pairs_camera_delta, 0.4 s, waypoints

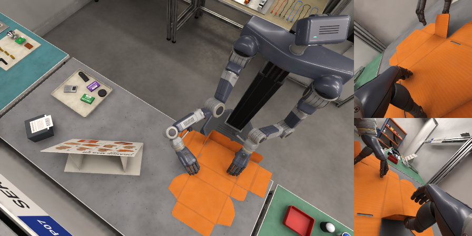R 85 263 1109, 21 69 69, 58 48 -65, 51, tips 15 13 124, 21 79 125, 4 80 125, -12 80 121, -27 82 109. L 328 265 1189, -7 46 89, 51 -75 42, 96, tips 15 12 123, 21 -106 124, 4 -107 125, -13 -107 122, -28 -104 102. Base. Camera 1183, 5 -43 -90

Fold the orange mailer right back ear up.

R: position x=+53 y=+26 z=+0 rotation rx=+12.1 ry=-14.1 rz=-4.1 grip=-1 thumb thumb_x=+1 thumb_y=+2 thumb_z=+0 index index_x=+0 index_y=+0 index_z=+0 middle middle_x=+0 middle_y=+0 middle_z=+0 ring ring_x=+0 ring_y=+0 ring_z=+0 little little_x=+0 little_y=+1 little_z=+0 | L: position x=+0 y=+0 z=+3 rotation rx=+1.7 ry=+0.9 rz=-0.3 thumb thumb_x=+1 thumb_y=+0 thumb_z=+0 index index_x=+0 index_y=+0 index_z=+0 middle middle_x=+0 middle_y=+0 middle_z=+0 | base forward=+0 left=+0 turn_left=+0.0
